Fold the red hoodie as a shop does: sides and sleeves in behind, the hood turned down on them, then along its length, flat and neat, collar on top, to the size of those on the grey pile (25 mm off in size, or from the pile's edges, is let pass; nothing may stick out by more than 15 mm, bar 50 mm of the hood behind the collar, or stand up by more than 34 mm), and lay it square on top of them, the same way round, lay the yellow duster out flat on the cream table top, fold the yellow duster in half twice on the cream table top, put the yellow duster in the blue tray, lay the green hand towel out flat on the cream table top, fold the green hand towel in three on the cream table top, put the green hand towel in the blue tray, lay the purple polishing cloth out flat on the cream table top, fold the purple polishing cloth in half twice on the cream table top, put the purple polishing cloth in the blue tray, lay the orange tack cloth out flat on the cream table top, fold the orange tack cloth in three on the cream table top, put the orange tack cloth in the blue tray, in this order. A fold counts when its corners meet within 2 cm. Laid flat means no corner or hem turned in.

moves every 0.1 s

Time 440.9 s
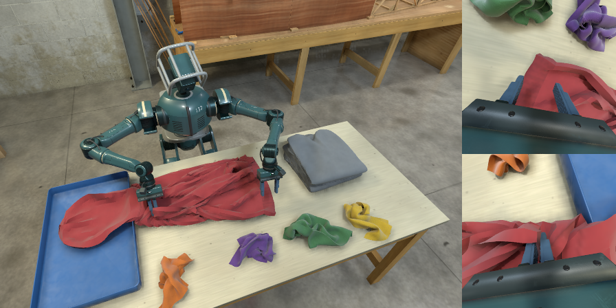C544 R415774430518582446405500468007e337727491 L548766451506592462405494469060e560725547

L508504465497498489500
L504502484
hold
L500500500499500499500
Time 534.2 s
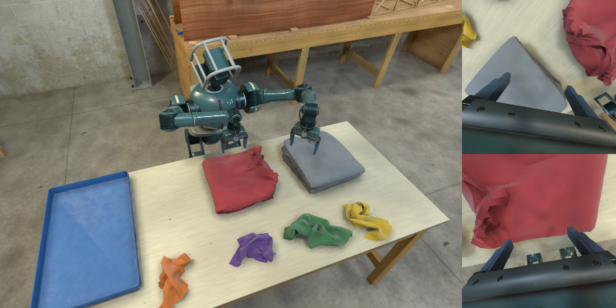C544 R506754517501600500405500468110e433692499 L587733495503600495420505559110e598701569

L478507495500516500500
L482505492500516500500
L484505491501516500500
L485505491501516500500
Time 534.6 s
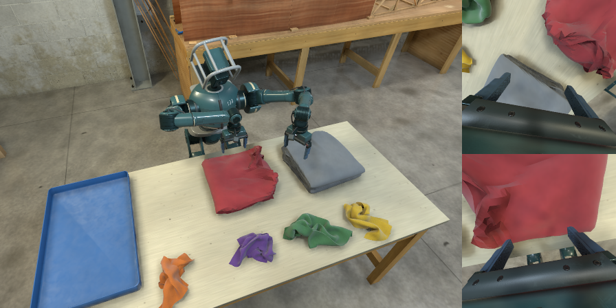C544 R506754517501600500405500468110e433692499 L579735492502600495437505577110e596702565

L484505491500517500500
L484505490500517500500
L484504490500516500500
L484504490501516500500
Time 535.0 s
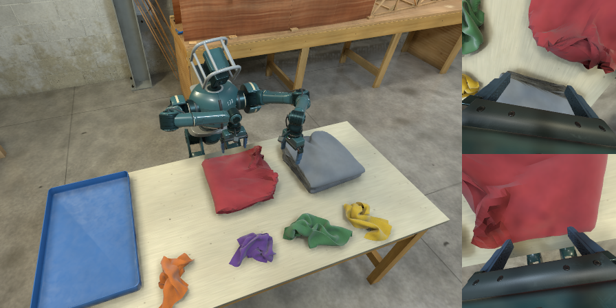C544 R506754517501600500405500468110e433692499 L572737488501600495459504591110e593703560

L484505491501516499500
L484506491500516499500
L485505490500516500500
L485505490501516500500e490499489
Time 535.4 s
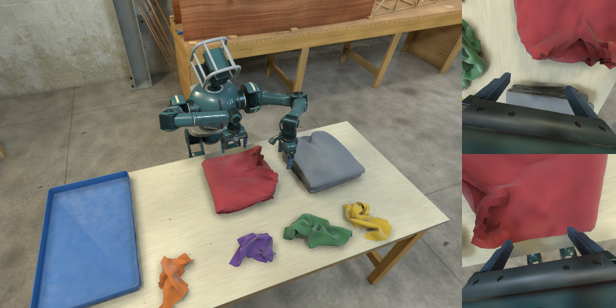C544 R506754517500600500405500468110e433692499 L565740484501600496483504598110e589704554

L484506491501516500500
L484506491500516500500
L484506490500517500500
L484505490500517500500
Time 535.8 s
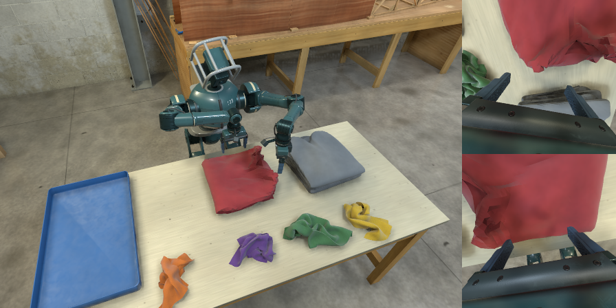C544 R506754517501600500405500468110e433692498 L557742479500600497509503600110e584704549

L484506491500516500500
L484506491500516499500
L484505491501516499500
L484505491501516500500
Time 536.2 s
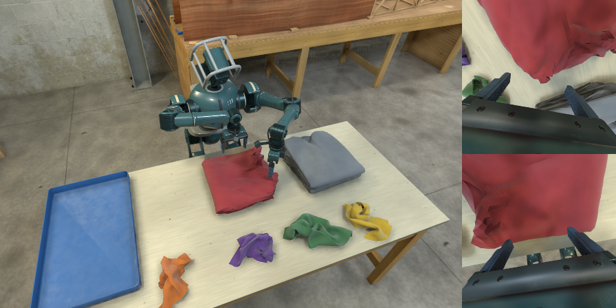C544 R506754517500600500405500468110e433692498 L550745475500600498533502594110e579706544

L484505491500516500500
L485505490500516500500
L485504490500517500500
L484504491500517499500
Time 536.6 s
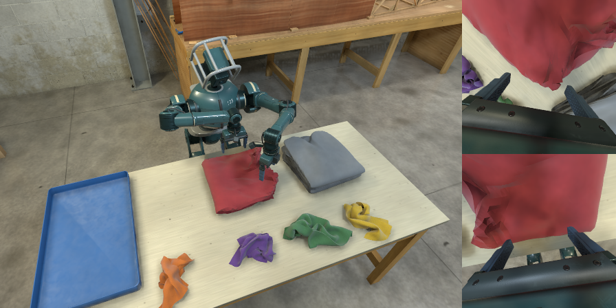C544 R506754517500600500405500468110e433692498 L544747471500600499553501585110e572707539

L484505491500516499500
R500501500 L484506490501515500500
R500504500 L485509490501515500500
R500507500 L485512491500514500500
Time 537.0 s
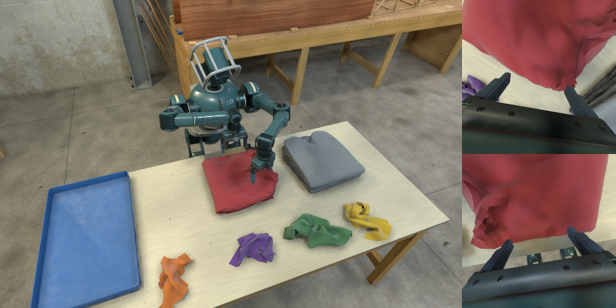C544 R506754517501600500405500468110e433692498 L536750467500600500575500566110e564709535

R500508500 L485514491499514500500
R500509501 L485514491499514500500
R499509501 L485513492500514500500
R499508501 L485513492500514500500
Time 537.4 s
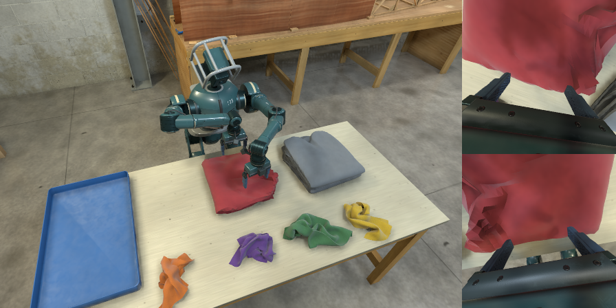C544 R506758517500600500405500468110e433693497 L530756463500600500587500549110e558712532

R500507500 L485513491500514500500
R500509501 L486514492500513500500
R500516501 L492520495500507500500
R500524500 L498526498
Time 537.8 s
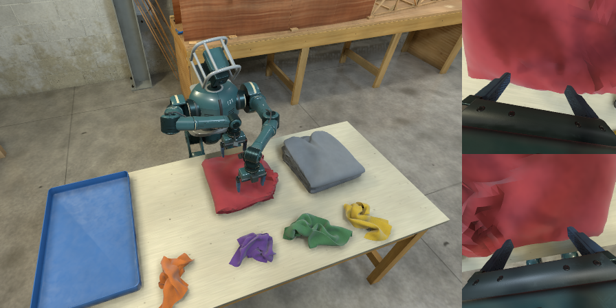C544 R505763517501600500405500468110e434696497 L524763460500600500595500533110e552716529

R500527500 L500528499
R499525500 L500526499
R499514500500500500500 L500516499
hold
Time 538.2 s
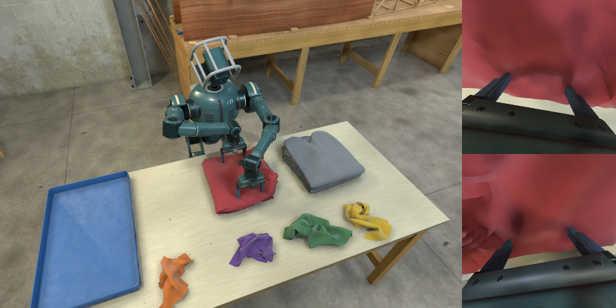C544 R505773517500600500405500468109e436700495 L524773459500600500594500533110e553721529

hold
hold
hold
hold
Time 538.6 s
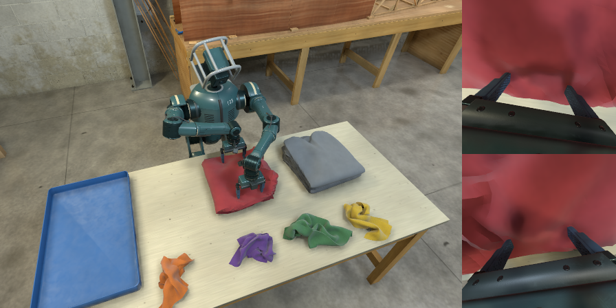C544 R505773517500600500405500468109e436700495 L524773459500600500594500533110e553721529

R500501500
L500501500
R500502500 L500503500
hold
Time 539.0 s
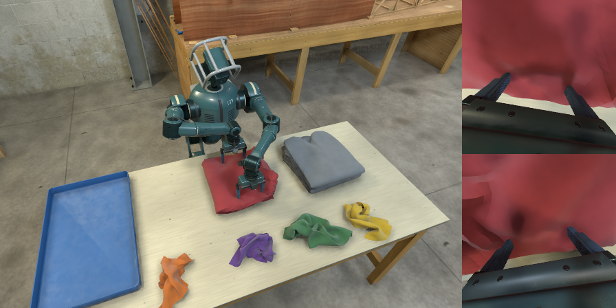C544 R505773517500600500405500468109e436700495 L524773459500600500594500533110e553722529

R499502500500499500500 L501503501
R496502499500496500500 L504503502500497500500
R494501497500494500500 L507503502500493500500
R493501497500493501500 L508502502500492500500
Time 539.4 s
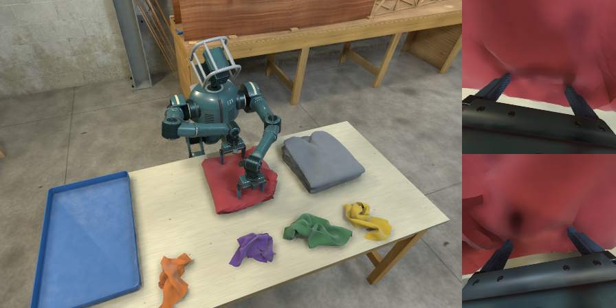C544 R504774517501600500407500463110e434701494 L526775460500600500593500538110e555722529

R492502497500492501500 L508502503500493499500
R492502496500492500500 L508502503500493499500
R492501496500492500500 L508501503500492500500
R492501496500493500500 L507502504500492500500
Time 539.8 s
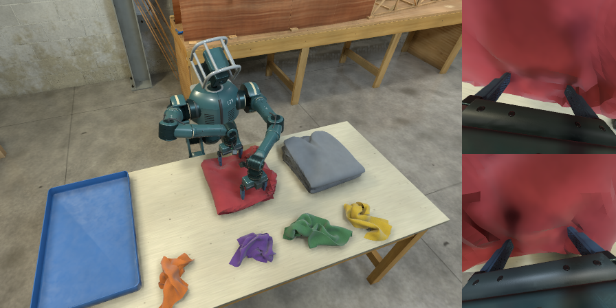C544 R501774515500600500412500452109e431702494 L529775461500600499588500548110e559722530

R493502496500493500500 L507502504500492500500
R493502495500492501500 L507502504500493500500
R493502495500492501500 L507502504500493500500
R493501495500493500500 L507502505500492500500
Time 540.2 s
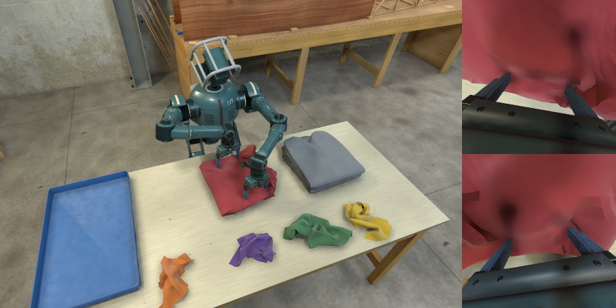C544 R498774514500600500419500442109e427703493 L532776463500600499582500558110e563722532

R493501495500494500500 L506501504500493500500
L504501502
L502501501501499500500
hold
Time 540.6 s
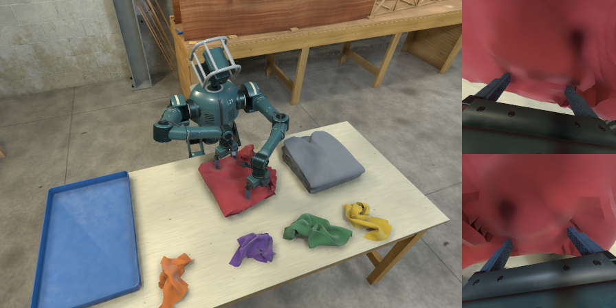C544 R496775512500600500422501438109e425704493 L534776464500600499578500563110e565722533

L500501500
hold
R500501500500499500500
hold
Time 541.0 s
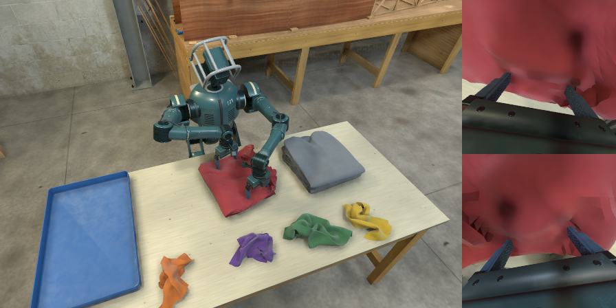C544 R496775513500600500422501437109e425704493 L534776464500600500578500563110e565722533

hold
hold
hold
hold
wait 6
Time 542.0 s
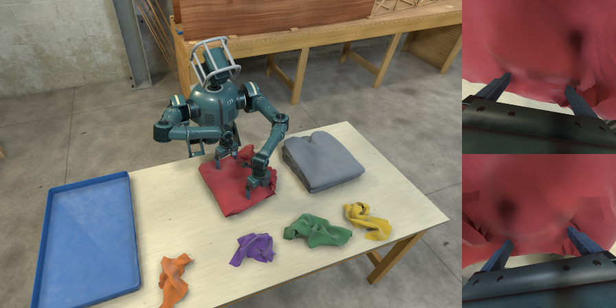C544 R496775513501600500422501437109e425704493 L534776464500600500578500563110e565722533

R500503499 L500504500
R500506499 L500507500
R500507500 L500507500
R499506500 L500506500
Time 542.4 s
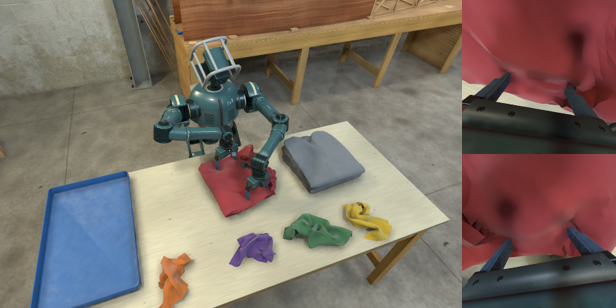C544 R496776512501600500422501437109e425704493 L534777464500600500578500563110e565723532

R499505500500500501500 L500506500
R499505500 L500506500
hold
L500504500
R500503500
hold
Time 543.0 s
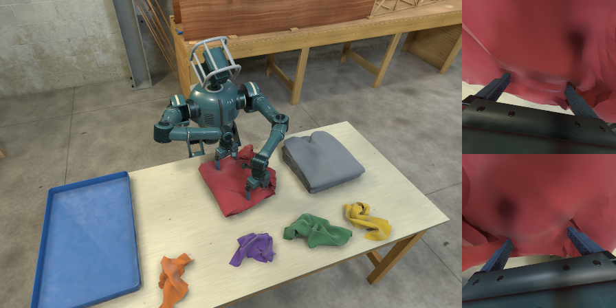C544 R496776512500600500422500437109e425704493 L534778464500600500578500563110e565723532

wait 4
R499503499 L501504500
R497503498500497500500 L503504501500497500500
R495504496500494500500 L505504504500494500500
R493504494500493501500 L507504505500493500500
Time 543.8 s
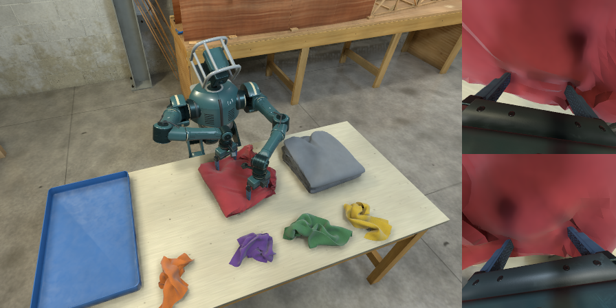C544 R495776512501600500425501434109e424705492 L534778465500600499575500566109e566723533

R492503494500492501500 L507504506500492500500
R493503494500492501500 L507504506500492500500
R493503493500492501500 L507504506500492500500
R493504493500492501500 L507504506501492500500
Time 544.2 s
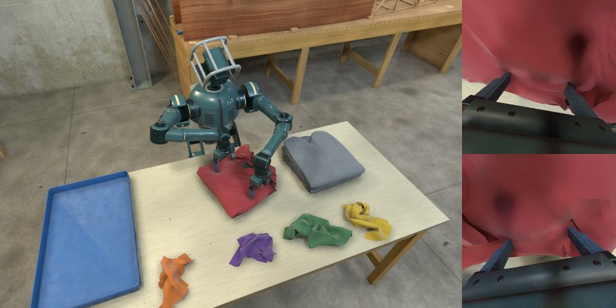C544 R493776509501600500433501426109e421706492 L537778467500600499567501574109e570723535

R493504493500492501500 L507503506501492500500
R494503493500492501500 L506503507500492500500
R494503493500493501500 L506504507500492500500
R494503492500493501500 L505504507500493500500
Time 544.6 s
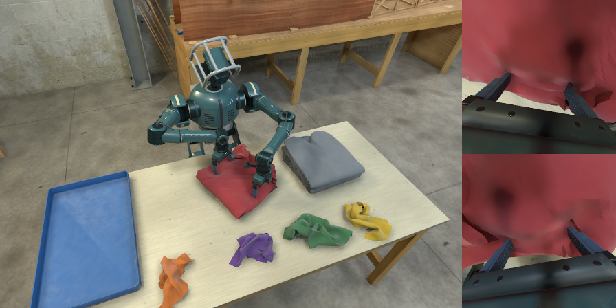C544 R490776507501600500442501419109e417707492 L540778470501600499558500582109e574722537

R494503492500492501500 L505504507500493500500
R496503495500494501500 L504503505500495500500
R498503497
hold
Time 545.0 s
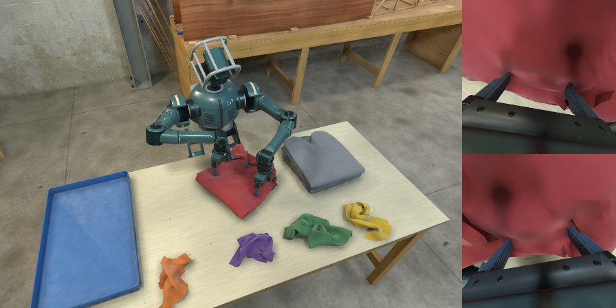C544 R489776505501600501448501414109e416708492 L541778472501600499552500585109e576722538

hold
hold
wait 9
R498503497499498501500 L502504502500498501500
R496503494499494501500 L504504506500494501500
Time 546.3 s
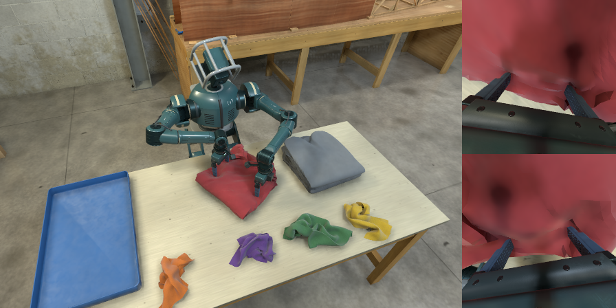C544 R489776504500600500451500413109e416708492 L541778472500600499550501587109e577722539

R495503491500492501500 L505504508501491500500
R494503490500491501500 L505504509501491500500
R494503490500491500500 L504504510500491500500
R495503490500491500500 L504503510500491500500
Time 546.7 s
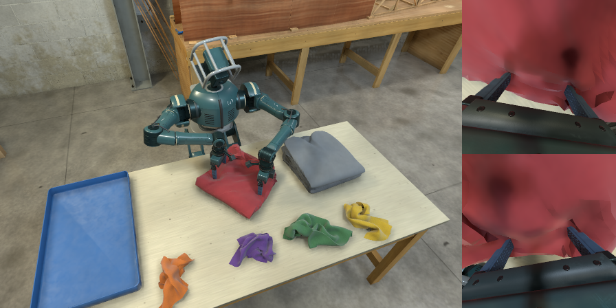C544 R487776501501600501461501408109e413709492 L543778476500600499539500592109e580722541

R496503489500490501500 L504504509500491500500
R496503489499490501500 L504504510500491500500
R496503489499491501500 L504504510501491500500
R497503489500491501500 L503504510501491500500
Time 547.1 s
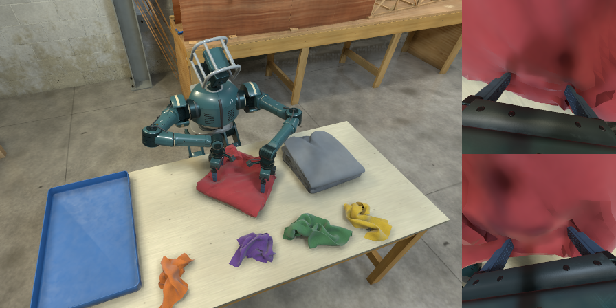C544 R485776496500600501476501403109e411710492 L545778480501600500524500597109e583722544

R497503489500491500500 L502504510500491500500
R497503489499491500500 L503504511500490500500
R498503489499491501500 L502504511501490500500
R498503489500491501500 L502504511501491500500
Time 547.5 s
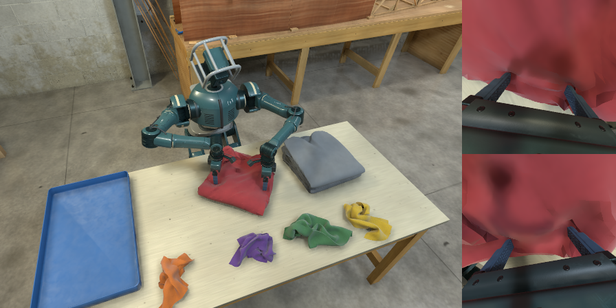C544 R484776492500600501490501401109e410711492 L545778484501600500510500600109e587721547

R499503489500490500500 L501504511500491500500
R499503488499490500500 L501504511500491500500
R499503488499491500500 L500504511500491500500
R500503489499491501500 L500504510500491500500
